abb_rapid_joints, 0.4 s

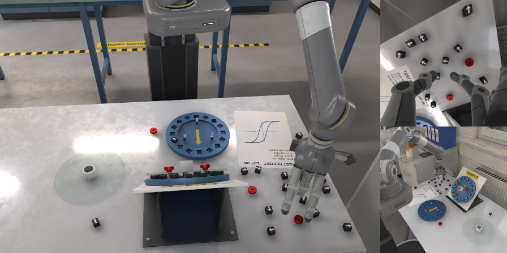R joints -45 74 -37 70 31 59 17, 672 267 819, 1 -2 -100, 83 -56 2, 29, tips 0 -27 176, 30 124 157, 0 25 178, -30 125 157. Torso joints 859. Base. Camera 1176 -184 1600, -71 15 -69, 20 98 1
MoveAbsJ [-45.1,74.0,-37.4,70.2,31.4,59.2,17.1], vmax, fine, tool0;
g_MoveTo 29.0;
Set_thumb [0.0,-27.1,175.7];
Set_index [30.3,124.4,156.9];
Set_middle [0.0,25.3,178.3];
Set_ring [-30.3,124.9,156.8];
Set_torso [859.4];
Set_base [0.0,0.0,0.0];

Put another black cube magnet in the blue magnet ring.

MoveAbsJ [-43.3,80.2,-37.5,61.8,32.2,60.5,23.1], vmax, fine, tool0;
g_MoveTo 29.2;
Set_thumb [0.0,-26.7,175.6];
Set_middle [0.0,25.8,178.3];
Set_ring [-30.3,125.1,156.9];
Set_base [0.1,0.0,0.0];
